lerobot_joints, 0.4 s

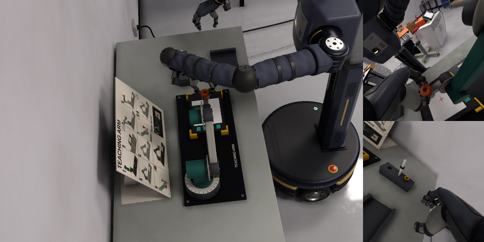R joints 79 67 -85 130 -131 73 -112, 477 -237 131, 0 1 -100, 100 1 0, 52, tips 15 13 124, 21 80 126, 4 80 125, -12 81 122, -28 82 109. L joints 98 20 -106 61 126 -115 -140, 525 174 174, -4 4 -100, 100 -5 -4, 26, tips 14 -28 124, 25 -69 126, 5 -68 125, -10 -43 56, -22 -42 51. Torso joints 680. Base. Camera 521 1336 1625, 6 -58 -81, -99 6 -12
{"right_j1.pos": 78.7, "right_j2.pos": 67.1, "right_j3.pos": -84.6, "right_j4.pos": 130.4, "right_j5.pos": -130.6, "right_j6.pos": 72.9, "right_j7.pos": -111.5, "right_grip.pos": 54, "right_thumb_x.pos": 15.1, "right_thumb_y.pos": 13.4, "right_thumb_z.pos": 124.2, "right_index_x.pos": 21.3, "right_index_y.pos": 80.3, "right_index_z.pos": 125.5, "right_middle_x.pos": 3.9, "right_middle_y.pos": 80.4, "right_middle_z.pos": 125.1, "right_ring_x.pos": -12.5, "right_ring_y.pos": 80.8, "right_ring_z.pos": 121.7, "right_little_x.pos": -27.6, "right_little_y.pos": 82.5, "right_little_z.pos": 108.9, "left_j1.pos": 98.5, "left_j2.pos": 20.5, "left_j3.pos": -106.3, "left_j4.pos": 61.3, "left_j5.pos": 125.8, "left_j6.pos": -115.0, "left_j7.pos": -139.7, "left_grip.pos": 27, "left_thumb_x.pos": 14.3, "left_thumb_y.pos": -27.9, "left_thumb_z.pos": 123.9, "left_index_x.pos": 24.7, "left_index_y.pos": -68.7, "left_index_z.pos": 125.5, "left_middle_x.pos": 5.5, "left_middle_y.pos": -68.3, "left_middle_z.pos": 124.9, "left_ring_x.pos": -10.0, "left_ring_y.pos": -43.1, "left_ring_z.pos": 55.7, "left_little_x.pos": -21.9, "left_little_y.pos": -41.7, "left_little_z.pos": 50.9, "t1.pos": 679.6, "forward.pos": 0.0, "left.pos": 0.0, "turn_left.pos": 0.0}

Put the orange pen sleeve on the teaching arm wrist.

{"right_j1.pos": 78.7, "right_j2.pos": 67.0, "right_j3.pos": -84.6, "right_j4.pos": 130.4, "right_j5.pos": -130.6, "right_j6.pos": 73.1, "right_j7.pos": -111.4, "right_grip.pos": 54, "right_thumb_x.pos": 15.9, "right_thumb_y.pos": 12.7, "right_thumb_z.pos": 124.2, "right_index_x.pos": 21.2, "right_index_y.pos": 79.8, "right_index_z.pos": 125.6, "right_middle_x.pos": 3.8, "right_middle_y.pos": 79.7, "right_middle_z.pos": 125.2, "right_ring_x.pos": -12.5, "right_ring_y.pos": 80.5, "right_ring_z.pos": 121.8, "right_little_x.pos": -27.5, "right_little_y.pos": 82.7, "right_little_z.pos": 108.9, "left_j1.pos": 98.7, "left_j2.pos": 22.3, "left_j3.pos": -105.8, "left_j4.pos": 63.3, "left_j5.pos": 125.9, "left_j6.pos": -113.3, "left_j7.pos": -138.4, "left_grip.pos": 27, "left_thumb_x.pos": 14.3, "left_thumb_y.pos": -26.3, "left_thumb_z.pos": 124.1, "left_index_x.pos": 25.4, "left_index_y.pos": -69.9, "left_index_z.pos": 125.8, "left_middle_x.pos": 6.0, "left_middle_y.pos": -69.8, "left_middle_z.pos": 125.0, "left_ring_x.pos": -10.2, "left_ring_y.pos": -43.4, "left_ring_z.pos": 55.5, "left_little_x.pos": -21.3, "left_little_y.pos": -41.2, "left_little_z.pos": 51.6, "t1.pos": 679.6, "forward.pos": 0.1, "left.pos": 0.0, "turn_left.pos": 0.0}
